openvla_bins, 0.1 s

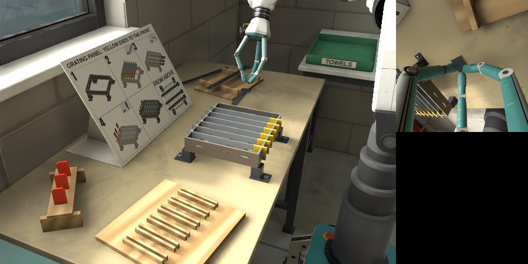R 173 -177 1289, -18 98 7, 98 18 12, 6, tips 0 -12 199, 6 4 199, -7 4 199. Base. Camera 569, 0 -87 -49

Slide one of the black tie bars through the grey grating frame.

129 133 133 128 128 128 1 128 128 128 127 128 128 128 128 128 128 128 128
